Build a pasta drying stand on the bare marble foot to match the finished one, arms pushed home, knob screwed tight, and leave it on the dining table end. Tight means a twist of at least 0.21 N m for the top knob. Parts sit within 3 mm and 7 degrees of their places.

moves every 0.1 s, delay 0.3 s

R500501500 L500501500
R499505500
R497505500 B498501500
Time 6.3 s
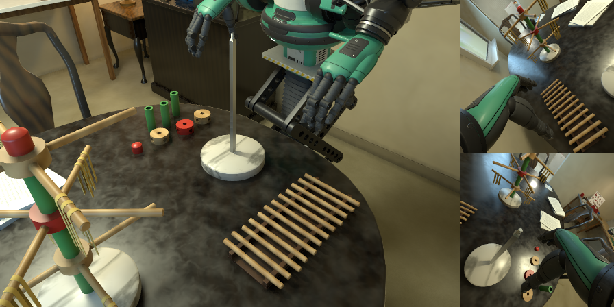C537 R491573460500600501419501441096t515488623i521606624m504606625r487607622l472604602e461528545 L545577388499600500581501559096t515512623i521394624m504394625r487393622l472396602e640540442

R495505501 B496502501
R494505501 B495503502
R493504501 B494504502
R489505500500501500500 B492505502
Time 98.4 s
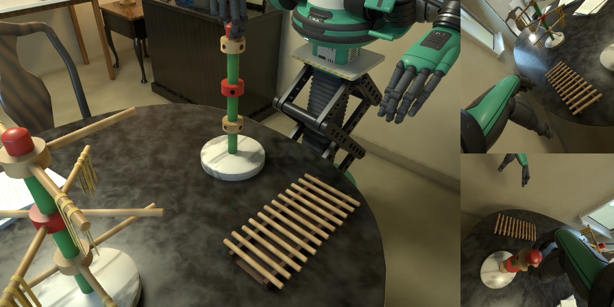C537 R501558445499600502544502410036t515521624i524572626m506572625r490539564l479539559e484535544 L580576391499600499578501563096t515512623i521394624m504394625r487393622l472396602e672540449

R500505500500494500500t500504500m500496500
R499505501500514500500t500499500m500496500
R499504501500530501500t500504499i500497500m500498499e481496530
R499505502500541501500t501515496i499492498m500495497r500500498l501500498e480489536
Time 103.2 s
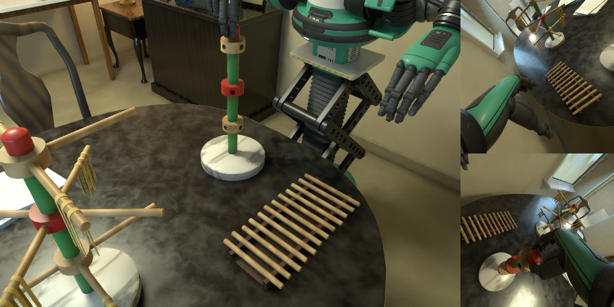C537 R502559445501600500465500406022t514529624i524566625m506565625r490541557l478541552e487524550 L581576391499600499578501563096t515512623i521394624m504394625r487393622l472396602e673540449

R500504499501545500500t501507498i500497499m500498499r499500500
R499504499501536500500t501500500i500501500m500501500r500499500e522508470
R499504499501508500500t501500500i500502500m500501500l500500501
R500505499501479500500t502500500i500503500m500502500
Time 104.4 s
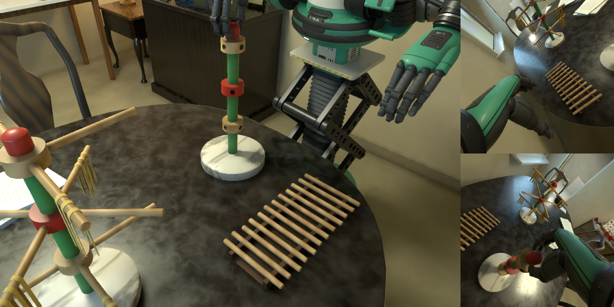C537 R502559445500600500447500415035t515521624i524572625m506572625r490541560l478540555e489522548 L580576391499600499578501563096t515512623i521394624m504394625r487393622l472396602e673540449

R500505500500447499500r500500502e503525475
R500505499500451499500t500502500i500498500m500497500l501499501e511518469
R500505499500455499500t500504500i500496500m500495500e518511467
R501506500500462499500e521505467
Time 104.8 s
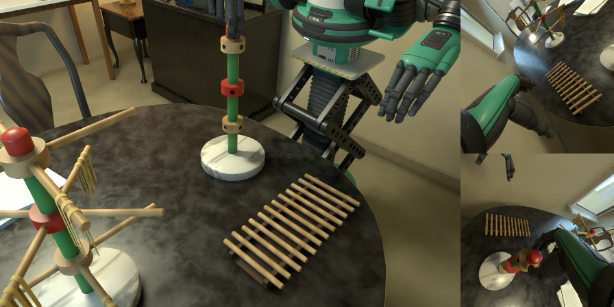C537 R502558445500600500527500404036t515521624i524572625m506572625r490540565l478540558e483536548 L580576391499600499578501563096t515512623i521394624m504394625r487393622l472396602e673540449

R501503500500477499500t500504500i500496500m500495500
R501504501500494500500t500503500i500496500m500495500
R500506502500514500500t500499500i500501500m500495500
R499505501500530500500t501504499i500499499m500498499
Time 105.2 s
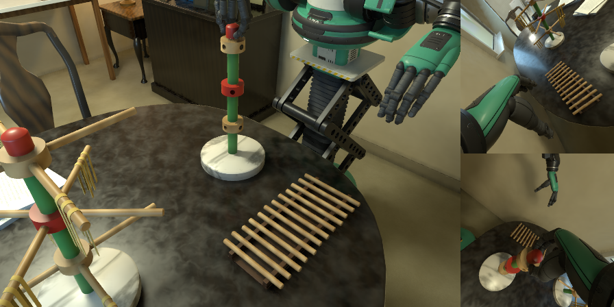C537 R501559444501600499579499439029t515524624i524569625m506568625r490540566l479539559e489541534 L580576391499600500578501563096t515512623i521394624m504394625r487393622l472396602e672541449

R499505501500541500500t502514496i499494498m500495497r500501498l500501498e480492533
R499504501500547500500t503523493i498489497m500489495r500500497l500500497e484483535
R500504501500551501500t503524493i498488497m500488495
R501504501499555500500r500500497l501500497
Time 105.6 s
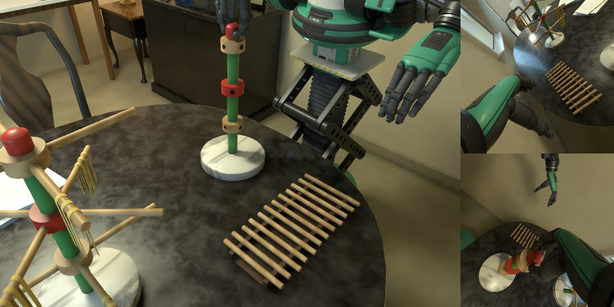C537 R502558444501600500571499429027t515525624i524568625m506565626r490540566l479539559e487541538 L581576391499600500578501563096t515512623i521394624m504394625r487393622l472396602e672540449

R501504501499557500500i498488497r500500497
R501504500499557501500m499488495l501501498e518464499
R501504500500557501500r499500497l500500498e526465487
R501504499500556501500e532471476
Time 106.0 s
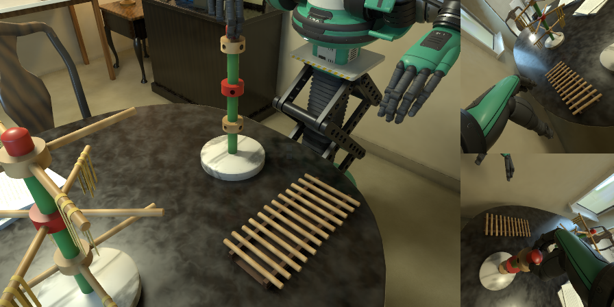C537 R502559445501600500506500400023t515527624i524567625m506565625r491540563l479539556e483533550 L580576391499600500578501563096t515512623i521394624m504394625r487393622l472396602e672540449

R501504499500554501500r500501497l500500498e534480470
R500504499500550501500t502518495i499491498m501492497e535487467
R500504499500545501500t501506498i500497499m500497499r500500501l501500500
R500504499500535501500t501500500i500501500m500501500l500500501
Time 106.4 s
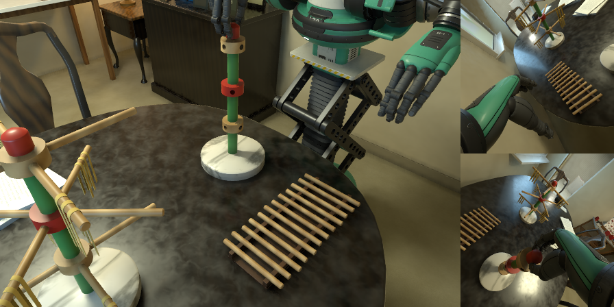C537 R502559445501600500431501427023t515527624i524566625m505564625r490540559l479539553e492519546 L581576391499600500578501563096t515512623i521394624m504394625r487393622l472396602e672540449

R500504499500508501500t502499500i499502500m499502500e503505491
R500504499501480500500t502499500i499503500m500502500e481508512
R499505501501462500500t501499500i500503500m500502500e470509525
R499505502500454500500t500498500i500503500m500503500e468510531
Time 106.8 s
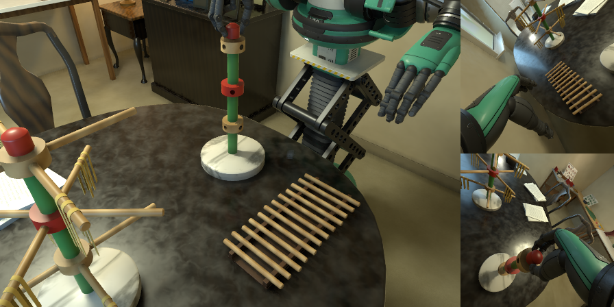C537 R502559445500600500402500482025t513526624i525567625m505565625r490540559l479540553e505517533 L581576391499600499578501563096t515512623i521394624m504394625r487393622l472396602e672540449

R499505501500449500500t500498500i500501500m500502500e467516532
R500504500500446499500m500502500r500500501l500500501e469522529
R500505500500443499500i500501500m501502500r500500503l501499502e473528521
R500505500500442499500m501502500r500501503l501499503e479532512
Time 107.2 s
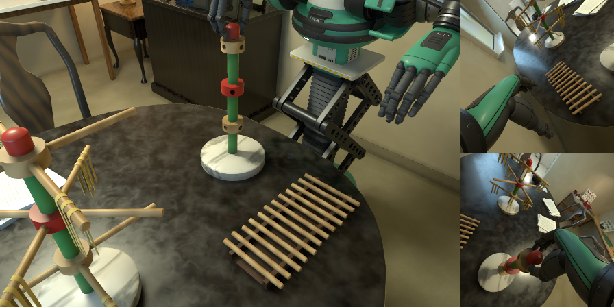C537 R502559445500600500419500441031t515523624i524570625m505568625r490540560l479540553e494520541 L580576391499600500578501563096t515512623i521394624m504394625r487393622l472396602e672540449

R499504500499443499500m501502500r500501503e486533500
R499504500499444499500r500501503l500500502e494532487
R500504499500447499500r500500502l500500502e504524477
R500506499500451499500t500502500i500498500m500497500r500500502l500500503e512512469
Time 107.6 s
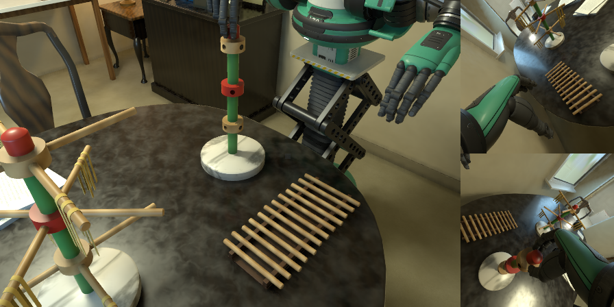C537 R502559445500600501487500401034t515522624i524571625m506571625r490540562l479539555e484531550 L581576391499600500578501563096t515512623i521394624m504394625r487393622l472396602e673540449

R501504499500456499500t500504500i500496500m500495500e519503467
R501505500500462499500t500504500m500495500
R501505501500477499500t500504500i500496500m500495500
R500506501500494500500t500504500i500502500m500495500
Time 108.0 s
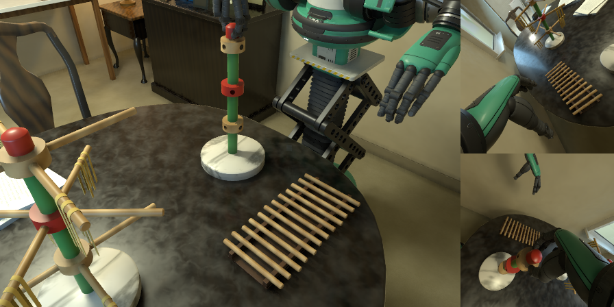C537 R501558445500600500559499419034t515522624i524571625m506571625r490540565l479538558e485540541 L580576391499600499578501563096t515512623i521394624m504394625r487393622l472396602e673540449

R499505501500514501500t501504499i499499500m500498499
R499505501500530501500t501514496i499494498m500494497r500500498l500501498
R500504501500541500500t502521493i499489497m500491495r500500497l501500497e480492534
R501503501500546500500t503522493i499488497m500489496l501500497e485484535
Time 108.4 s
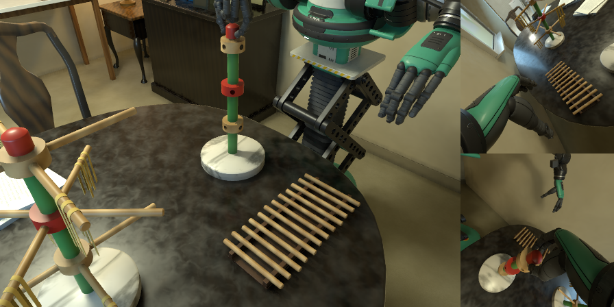C537 R502558444501600499583498444027t515525624i524568625m506566626r490541566l479539560e490541533 L581576391499600500578501563096t515512623i521394624m504394625r487393622l472396602e673540449

R502503501499551500500r500500497l501500497
R502503501499554500500t504522493i498488497r500500497
R502503501499557500500m499490496l500500498e510465510
R502503500500558501500r499500497l500500498
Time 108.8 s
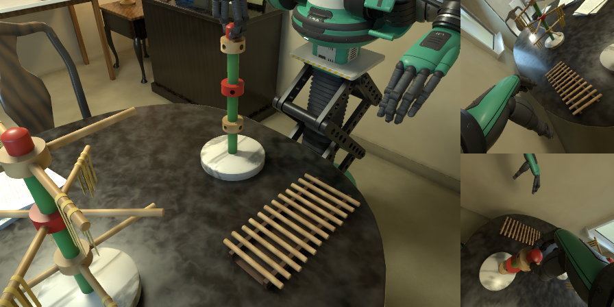C537 R501559445501600500543500410022t514529623i524567625m506564624r490541563l479539557e483538545 L580576391499600500578501563096t515512623i521394624m504394625r487393622l472396602e672540449

R502503499500557501500e527465486
R502503499499556501500t505522492r500501497l500501498
R501503498499554501500
R501503498500550501500t504517495i499492498m500493497e536486466
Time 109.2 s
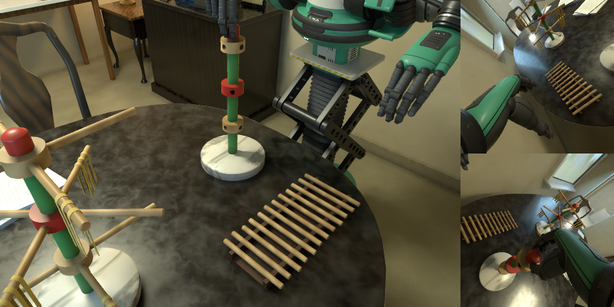C537 R501559445501600500465501406021t513529624i524567625m506564624r490540560l479539554e486525550 L580576391499600500578501563096t515512623i521394624m504394625r487393622l472396602e672540449

R501503498500545501500t502506498i500498499m500498499r500500501l500500501
R500503498500538501500t501500500i500501500m500501500r499499501l500499501e525505469
R500503498500523501500t501499500i500502500m500501500
Rt501499500i500502500m500502500
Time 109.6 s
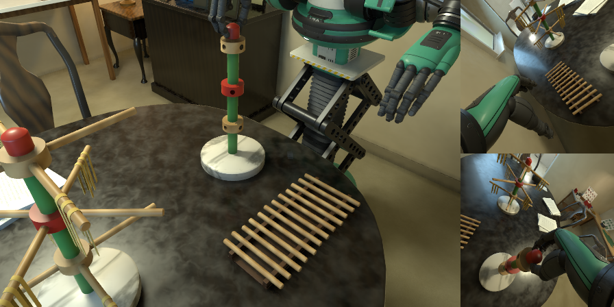C537 R502559445501600500410501457021t513528624i524566625m506563624r490541557l479540552e499517539 L580576391499600499578501563096t515512623i521394624m504394625r487393622l472396602e672540449

Rt501499500i500503500m500502500
Rt501496500i500506500m500507500r500500501l501500501
Rt502495500m500508500r500500502l501500502
Rt502495500r500501504l500501504
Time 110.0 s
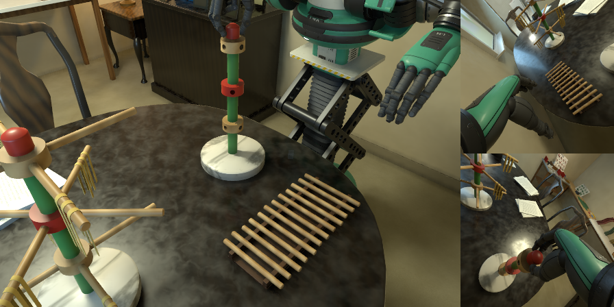C537 R502559445500600500400500491027t512525624i524568625m506566625r490540558l478539553e506518531 L581576391499600500578501563096t515512623i521394624m504394625r487393622l472396602e672540449

R500505500501492500500t502500500i500499500m501500500r500501504l500500503
R500505500501478500500r500500504l500500504
R500504501500465500500i500498501r500500502
R499504502500457499500r500500502
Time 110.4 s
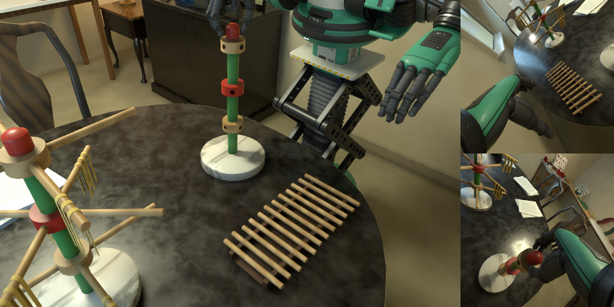C537 R502559445500600500400500491039t514520624i524574625m506574625r490540561l479539555e506518531 L581576391499600500578501563096t515512623i521394624m504394625r487393622l472396602e673540449

R499505501500451499500
R500505500499447499500e468518531
R500505500500445499500e472523526
R499504501500443499500r500499501e476529518
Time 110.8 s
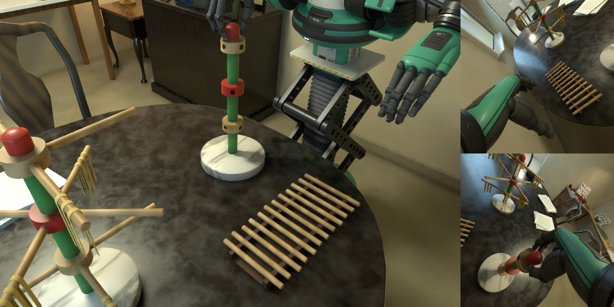C537 R502559445500600501414500448036t515521624i524572626m507572625r490541565l478539559e496519540 L581576391499600500578501563096t515512623i521394624m504394625r487393622l472396602e672540449

R499505501499443499500
R499505500499444499500
R499505499500446499500
R500505499500448499500
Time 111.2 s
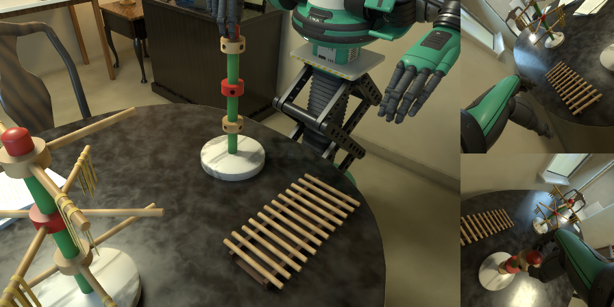C537 R502559445500600501477501403035t515521624i524571626m507572625r490540566l478539559e485529550 L581576391499600500578501563096t515512623i521394624m504394625r487393622l472396602e673540449

R501506499500453499500t500504501i500494500m500496501
R501505499500458499500
R501505500500469499500t500504500i499493499m500495500e520498474
R501505501500485500500t500506500i499498500m500494500
